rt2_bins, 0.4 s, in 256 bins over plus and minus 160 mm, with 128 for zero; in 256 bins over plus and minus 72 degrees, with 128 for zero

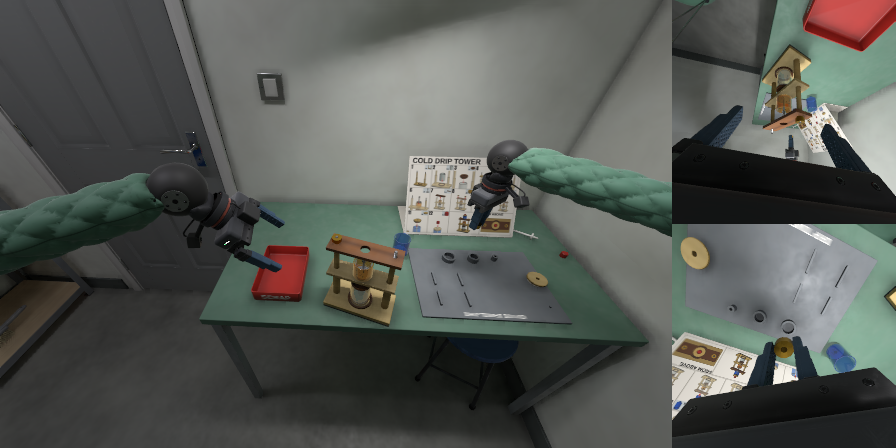R 687 -501 200, 0 0 -100, -42 91 0, 25. L 559 69 304, 9 -65 -75, 99 -3 15, 109. Base. Camera 146 -12 689, 76 -9 -64, -12 -99 0

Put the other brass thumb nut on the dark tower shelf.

0 115 153 150 128 128 154 214 128 128 128 128 128 128 2 128 128 128
